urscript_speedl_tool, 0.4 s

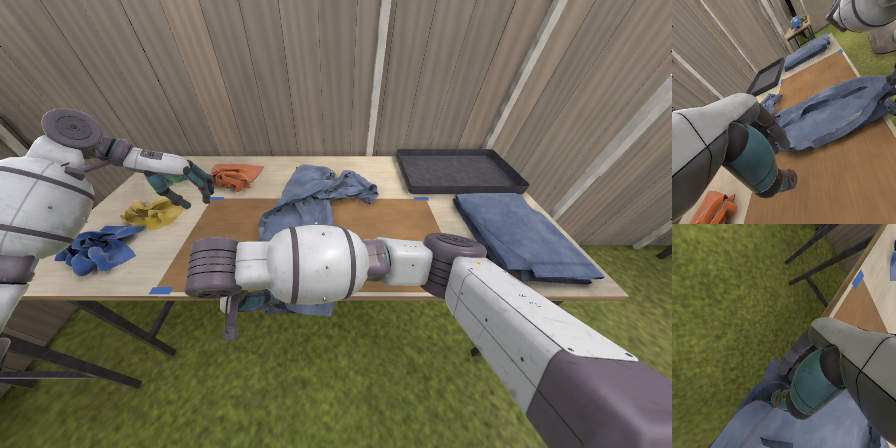R -173 552 270, 53 78 32, -84 53 9, 26, tips 22 35 153, 30 82 155, 6 81 154. L -400 400 498, 16 99 6, -93 17 -34, 35, tips 21 -30 153, 30 -86 155, 6 -86 154. Base. Head 0 45. Camera 1390, 0 71 71, 100 0 0

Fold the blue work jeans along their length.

speedl(in_tool([-0.002, 0.028, -0.021, 0.00, 0.00, 0.00]), a=5) # right
rq_move(201) # right
set_thumb([0.000, 0.000, 0.000]) # right
set_index([-0.001, -0.002, 0.000]) # right
set_middle([0.000, 0.000, 0.000]) # right
speedl(in_tool([0.000, 0.000, 0.000, 0.00, 0.00, 0.00]), a=5) # left
rq_move(180) # left
set_thumb([0.000, 0.000, 0.000]) # left
set_index([0.000, 0.000, 0.000]) # left
set_middle([0.000, 0.000, 0.000]) # left
set_base([0.000, 0.000, 0.000])
set_head([0.00, 0.00])
